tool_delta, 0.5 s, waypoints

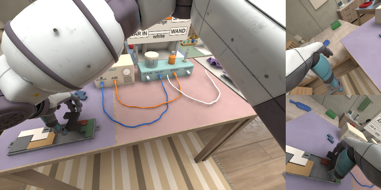R -281 364 253, 1 100 1, -3 -1 100, 78, tips 22 8 153, 30 106 155, 6 106 155. L -702 252 275, 0 100 2, 20 2 -98, 119, tips 21 14 152, 30 -128 154, 6 -130 155. Camera 1235, 0 69 73, 100 0 0

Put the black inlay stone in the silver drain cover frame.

R555471521500501479485t501518499i500488500m500494499 L500500500500500500499t500500501i500499500m500501500
